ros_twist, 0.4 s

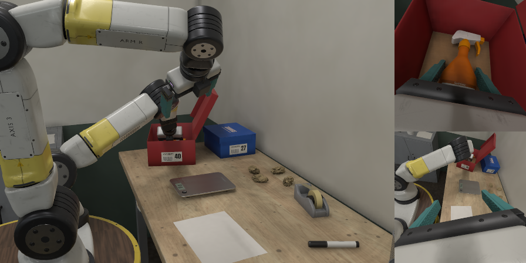R 422 -77 1316, 11 78 -62, 93 15 35, 110. L 588 729 938, 24 64 -73, 94 -34 0, 78. Camera 159 -941 1492, 30 91 -27, 95 -32 -2

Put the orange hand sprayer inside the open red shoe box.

right_twist: {linear: {x: 0.000, y: -0.001, z: 0.000}, angular: {x: 0.00, y: 0.00, z: 0.00}}
right_gripper: {position: 0.110}
left_twist: {linear: {x: -0.002, y: 0.004, z: -0.021}, angular: {x: 0.01, y: 0.00, z: 0.01}}
left_gripper: {position: 0.068}
